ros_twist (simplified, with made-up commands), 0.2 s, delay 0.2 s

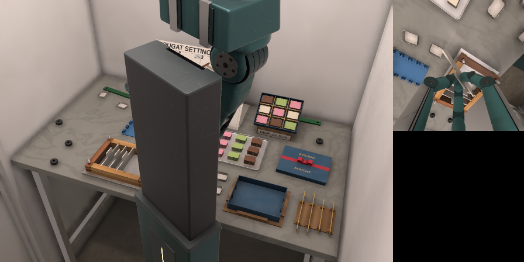R 72 373 134, 0 0 -100, -86 -51 0, 1, tips 0 -8 152, 10 6 152, -6 4 152. Base. Camera -517 -543 1012, 51 59 -63, 76 -66 0

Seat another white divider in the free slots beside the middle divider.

twist: {linear: {x: 0.000, y: 0.000, z: 0.000}, angular: {x: 0.00, y: 0.00, z: 0.00}}
gripper: {position: 0.000}
thumb: {thumb_x: 0.000, thumb_y: 0.000, thumb_z: 0.000}
index: {index_x: 0.000, index_y: 0.000, index_z: 0.000}
middle: {middle_x: 0.000, middle_y: 0.000, middle_z: 0.000}
cmd_vel: {linear: {x: 0.048, y: 0.001}, angular: {z: 0.25}}
